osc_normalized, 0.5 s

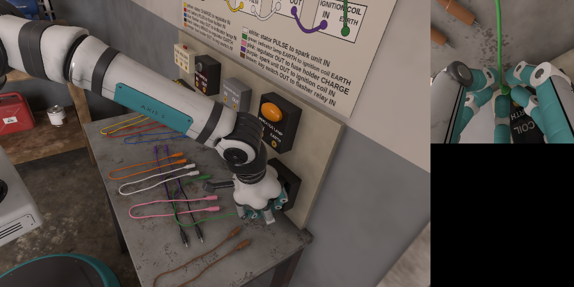R 539 -493 63, 38 -9 -92, 90 -20 39, 21, tips 0 -19 147, 18 -6 146, 11 15 147, -11 15 147, -18 -6 147. Base. Camera 145 -693 553, 59 55 -59, 71 -70 5

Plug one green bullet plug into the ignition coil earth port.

[0.002, 0.001, -0.019, -0.048, -0.203, -0.003, 0.75, 0.000, 0.000, 0.000, 0.000, 0.000, 0.000, 0.000, 0.000, 0.000, -0.007, 0.006, -0.003, 0.000, 0.000, 0.000, 0.000, 0.000, 0.000]
